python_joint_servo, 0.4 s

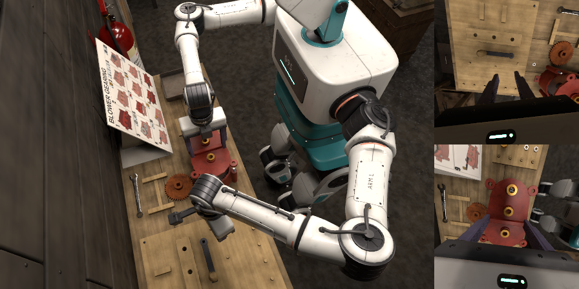R joints 93 9 -91 93 -87 89 -7, 407 30 962, 0 0 -100, -100 -2 0, 96. L joints 111 57 -113 105 100 -82 61, 451 295 969, 0 0 -100, 28 -96 0, 44. Torso joints 383. Base. Camera 459 559 1824, -8 -52 -85, -96 27 -7
right.servo_j([1.625, 0.148, -1.588, 1.629, -1.518, 1.557, -0.115])
right.gripper.move(0.096)
left.servo_j([1.938, 0.991, -1.978, 1.827, 1.739, -1.432, 1.065])
left.gripper.move(0.044)
torso.move(0.383)
base.move(0.000, 0.000, 0.000)

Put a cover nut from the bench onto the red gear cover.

right.servo_j([1.617, 0.147, -1.595, 1.632, -1.528, 1.551, -0.111])
right.gripper.move(0.086)
left.servo_j([1.938, 0.993, -1.978, 1.831, 1.738, -1.431, 1.067])
